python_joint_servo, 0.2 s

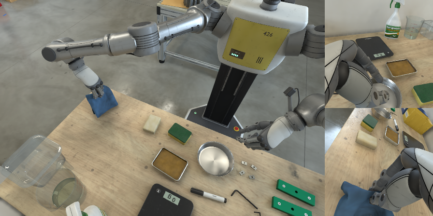R joints 94 34 124 53 -84 -109 -139, 575 -557 118, 0 0 -100, 25 97 0, 0, tips 17 41 135, 26 53 135, 9 55 136, -11 51 132. L joints 94 73 -93 119 -106 24 -93, 547 71 190, -9 -64 -76, -99 14 0, 8, tips 16 -33 134, 17 -68 136, 7 -47 80, -11 -43 71. Torso joints 737. Camera 948 -49 759, -54 -26 -80, -44 90 1
right.servo_j([1.642, 0.593, 2.166, 0.930, -1.474, -1.907, -2.425])
right.gripper.move(0.000)
right.move_thumb(0.017, 0.041, 0.135)
right.move_index(0.026, 0.053, 0.135)
right.move_middle(0.009, 0.055, 0.136)
right.move_ring(-0.011, 0.051, 0.132)
left.servo_j([1.647, 1.282, -1.630, 2.080, -1.854, 0.423, -1.624])
left.gripper.move(0.008)
left.move_thumb(0.016, -0.033, 0.134)
left.move_index(0.017, -0.068, 0.136)
left.move_middle(0.007, -0.047, 0.080)
left.move_ring(-0.011, -0.043, 0.071)
torso.move(0.737)

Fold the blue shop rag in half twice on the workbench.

right.servo_j([1.662, 0.620, 2.148, 0.937, -1.464, -1.909, -2.370])
right.move_thumb(0.022, 0.079, 0.117)
right.move_index(0.019, 0.033, 0.126)
right.move_middle(0.006, 0.043, 0.130)
left.servo_j([1.647, 1.282, -1.630, 2.079, -1.854, 0.423, -1.625])
left.move_thumb(0.015, -0.033, 0.134)
left.move_index(0.016, -0.068, 0.135)
left.move_ring(-0.011, -0.044, 0.071)
